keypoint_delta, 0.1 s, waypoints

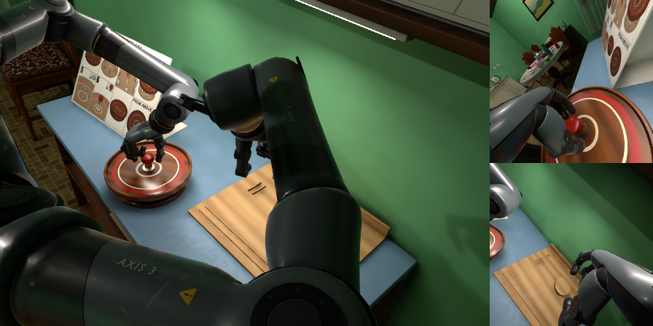R 40 462 540, 0 100 0, 55 0 83, 27, tips 17 17 108, 27 76 109, 6 44 75, -13 40 67. L -238 675 801, 0 100 0, 99 0 -17, 47, tips 17 -15 124, 26 -78 124, 6 -78 124, -13 -40 66. Base. Camera 776, 3 65 76, 100 -4 0

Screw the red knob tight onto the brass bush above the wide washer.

R500499500497500496502501503t500499500i500501500m500501498r500500499 L499500503504500530500500466t500500500i500501500m500500500r500500500 B500500500
